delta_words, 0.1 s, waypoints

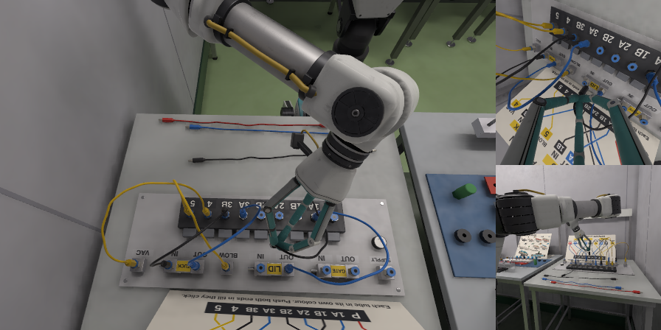R 49 501 85, -37 82 -43, 93 32 -20, 0, tips 0 -4 200, 2 3 201, -4 5 200. Base. Camera 654, -1 90 43, 100 1 0

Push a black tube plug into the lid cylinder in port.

R left 25 down 23 near 31 tipaway 0 open 7t500511496i487490494m512491494 B500500500
